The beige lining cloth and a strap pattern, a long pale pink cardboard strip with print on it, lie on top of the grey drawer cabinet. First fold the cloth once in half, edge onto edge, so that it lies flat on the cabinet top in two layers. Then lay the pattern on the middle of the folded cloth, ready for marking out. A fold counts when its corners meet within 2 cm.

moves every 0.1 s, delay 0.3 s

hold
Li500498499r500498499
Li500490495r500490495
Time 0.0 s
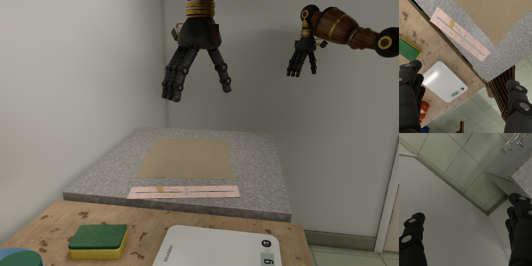C518 R615536564500600500418500442126t500425645i523574647m500574647r477574647e662505497 L501528402500600500582500558126t500576645i523426647m500426647r477426647e532472322

Li500486493r500486493
Li500480489r500480489
Li500485491r500485491
Li500487491r500487491
Li500491493r500491493
hold
Lt500499500m500501500
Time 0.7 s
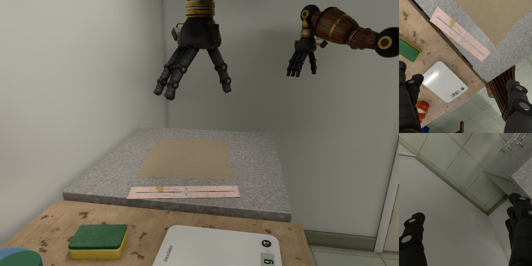C518 R615536564500600500418500442126t500425645i523574647m500574647r477574647e662505497 L501528402500600500582500558126t500576645i523405635m500426647r477405635e532472322

L500499500t500491500m500509500
L500498500t500488500m500512500
Lt500489500m500511500
Lt500491499m500511499
Lt500493500m500511500
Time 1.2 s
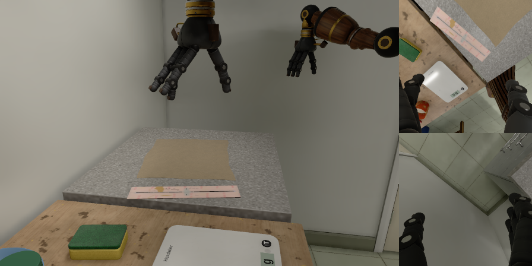C518 R615536564500600500418500442126t500425645i523574647m500574647r477574647e662505497 L501528402500600500582500558121t500571646i523398630m500432647r477398630e532472323

Lt500494500m500511500
Lt500494500m500512500
Lt500493499m500512500
L501499500t500492499m500512500
L502500502501500499500t500492500m500512500
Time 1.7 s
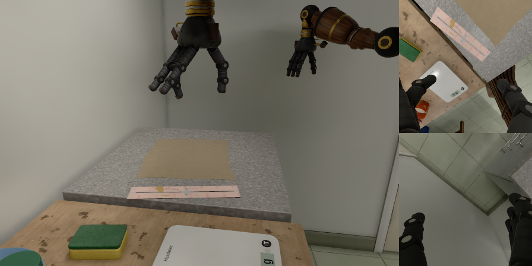C518 R615536564500600500418500442126t500425645i523574647m500574647r477574647e662505497 L501528402500600500582500558092t500558646i523398630m500449647r477398630e532472323

L503501505503499498500t500491500m500512500
L504503508505498498500t500491500m500512500
L505503511506497497500t500490500m500512500
L507504514507497496500t500491500m500505500
L509504517509496495500t500489500m500505500
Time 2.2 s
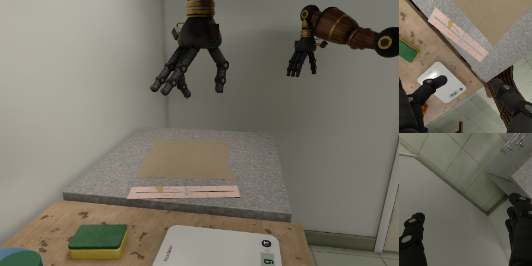C518 R615536564500600500418500442126t500425645i523574647m500574647r477574647e662505497 L502528404502600503581497558063t500548645i523398630m500467647r477398630e532472322

L510504520510495494500t500488500m500503500
L511503523512494492500t500488500m500503500
L511502527514493491500t500488500
L512500529514492490500t500494498i500501500m500511497r500501500
L513498532515491489500t500498500i500499499m500501500r500499499
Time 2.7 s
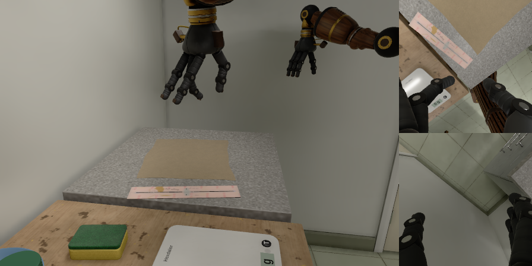C518 R615536564500600500418500442126t500425645i523574647m500574647r477574647e662505497 L506531414510598520575479563039t500534645i523398630m500477647r477398630e533477323

L512496534517490488500t500495499i500499499m500505499r500499499
L512493535518489487500t500498500m500495501
L511489536518488485500t500498500i500497497r500497497
L510486536519487483500m500496501
L507483536520486482500i500497497r500497497
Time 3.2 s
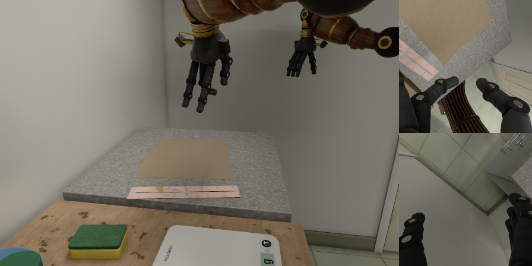C518 R615536564500600500418500442126t500425645i523574647m500574647r477574647e662505497 L514529434525581553554443563025t500524644i523400631m500482646r477400631e535488325

L505479535520485480500
L502475534520485478500
L499472531520484477500
L495470527520484475500
L492469523520484473500
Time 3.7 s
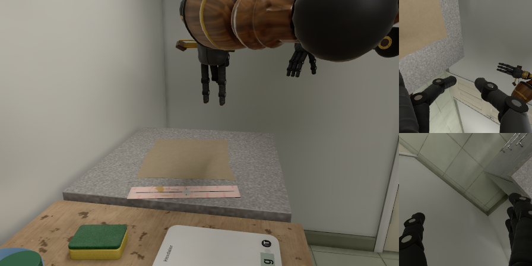C518 R615536564500600500418500442126t500425645i523574647m500574647r477574647e662505497 L517519452530550582516413547028t500524645i523400631m500478647r477400631e539500330

L488468519519484472500
L485469514519485471500
L482471509518485470500
L480475505516485469500
L480480501515487469500
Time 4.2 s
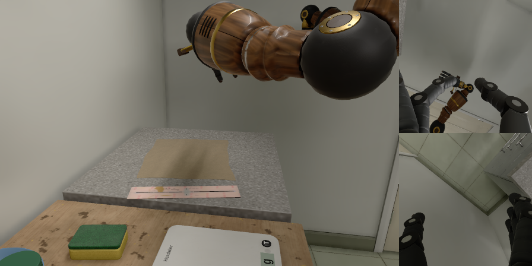C518 R615536564500600500418500442126t500425645i523574647m500574647r477574647e662505497 L512501466515503599460409509028t500524645i523400631m500478647r477400631e545511334

L480486498513488469500
L480492497511488468500
L480498496510489468500
L483505495508490468500
L485513496506491467500
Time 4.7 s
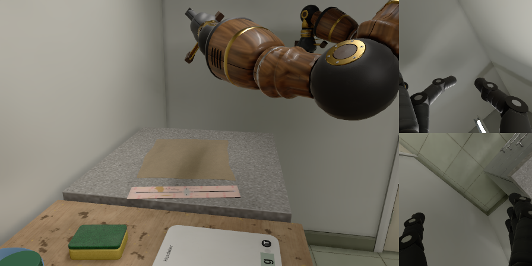C518 R615536564500600500418500442126t500425645i523574647m500574647r477574647e662505497 L500490467482476596418450472028t500524645i523400631m500478647r477400631e549517336

L488519496504491466500
L490526496501491466500
L493532497499492467500
L495536499496492470500
L496536500493492474500
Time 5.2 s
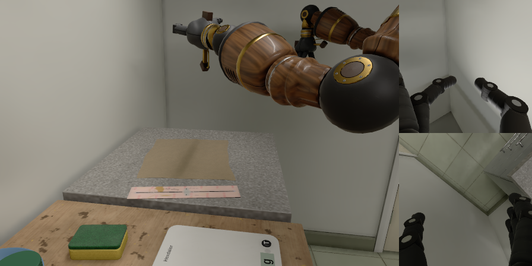C518 R615536564500600500418500442126t500425645i523574647m500574647r477574647e662505497 L491497465452488587412511453028t500524645i523400631m500478647r477400631e553521337

L495535500491492479500
L494534501488492483500
L493532502486492487500
L492529502484493490500
L492526503482494492500
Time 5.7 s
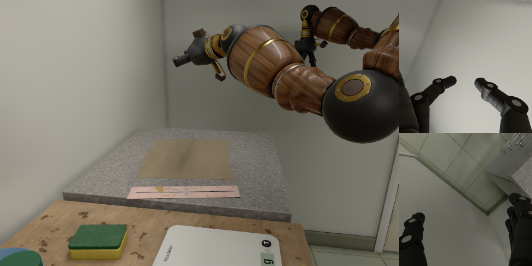C518 R615536564500600500418500442126t500425645i523574647m500574647r477574647e662505497 L487520464440528575438544435028t500524645i523400631m500478647r477400631e557527346

L493523505481496493500
L495520507480497494500
L499518509480498494500
L504515511481500493500
R501499500 L509512512481501492500
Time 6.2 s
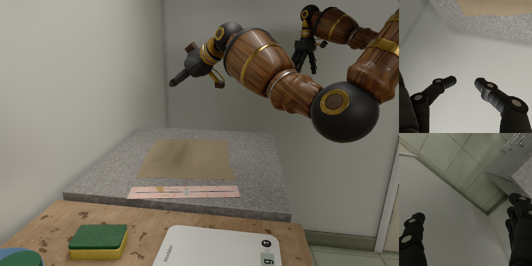C518 R615536564500600500418500442126t500425645i523574647m500574647r477574647e662505497 L483534466440556557450530419028t500524645i523400631m500478647r477400631e559532366

L514509514482502490500
L518506517484503489500
L521503519485502489500
L524501520487500489500
L526499522490498488500
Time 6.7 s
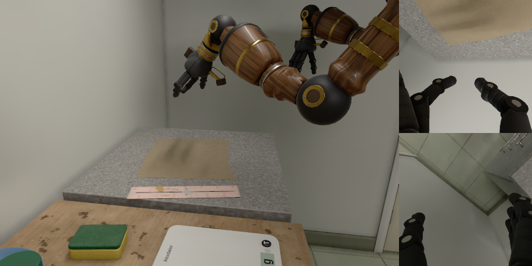C518 R615536564500600500418500442126t500425645i523574647m500574647r477574647e662505497 L489542473454583532451505413028t500524645i523400631m500478647r477400631e562529392

L527497524492496488500
L526497525494494490500
L524497524495491492500
L521497522497490493500
L520498521498489494500
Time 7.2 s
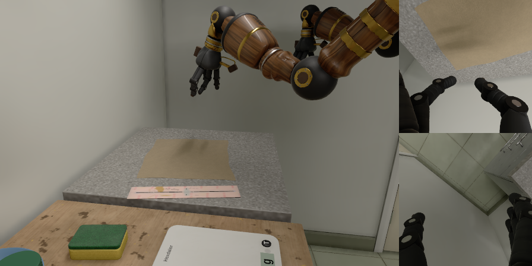C518 R615536564500600500418500442126t500425645i523574647m500574647r477574647e662505497 L502542484471594515454500411028t500524645i523400631m500478647r477400631e566521415

L518499519499488496500
L516498517499489497500
L515499515499490497500
L513499513500491498500
L512499511500492499500
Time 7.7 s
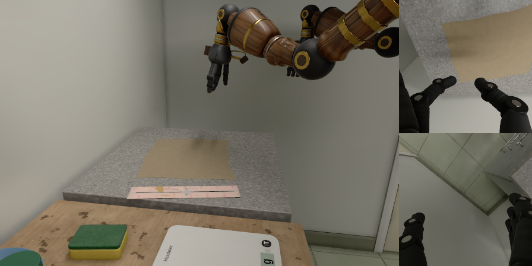C518 R615536564500600500418500442126t500425645i523574647m500574647r477574647e662505497 L513542496479598505473499404028t500524645i523400631m500478647r477400631e571512427

L510498510500493499500
L509499508499494499500
L508499507499495499500
L506499506500496500500
L505499504500497500500
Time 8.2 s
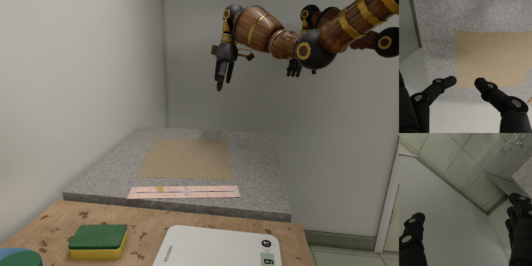C518 R615536564500600500418500442126t500425645i523574647m500574647r477574647e662505497 L520541503482598500489498401028t500524645i523400631m500478647r477400631e574507433

L504499502500498500500
L502499502
L501499501
hold
hold
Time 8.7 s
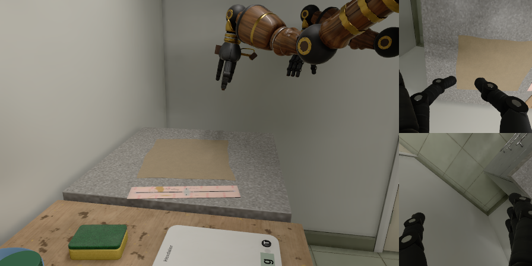C518 R615536564500600500418500442126t500425645i523574647m500574647r477574647e662505497 L522541505482598499495498400028t500524645i523400631m500478647r477400631e575505435

hold
R500503499e500504500 L500503499e500503500
R500510499e500511500 L500510499e500511500
R500518500e500518500 L500518500e500518500
R500523500e500522500 L500523500e500521500
R500524500e501522499 L500524500e500521500
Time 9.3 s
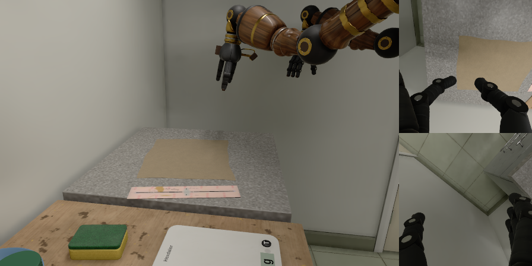C518 R615539564500600500418500442126t500425645i523574647m500574647r477574647e662507497 L523544505482598499495498400028t500524645i523400631m500478647r477400631e575508435

R500522500e500520499 L500521500e500520500
R500515499e499518501 L501515500e500518501
R500506499e499512501 Le499512501
L500500499
hold
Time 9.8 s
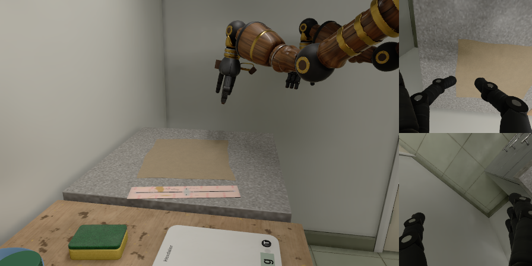C518 R615550564500600500418500442126t500425645i523574647m500574647r477574647e662518497 L523555506482598499495498400028t500524645i523400631m500478647r477400631e575519435

hold
hold
L501518498500499496500
L502535497500499493500
L502542496500499492500
